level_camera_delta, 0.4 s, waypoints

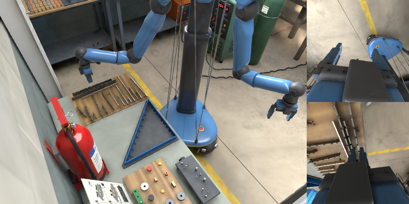R -450 1067 1120, 0 100 0, -50 0 86, 13. L 693 1042 774, 0 100 0, -99 0 17, 94. Base. Camera 1154, -1 76 65, 100 2 0

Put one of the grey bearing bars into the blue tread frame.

R504555501 L500500500 B500500500
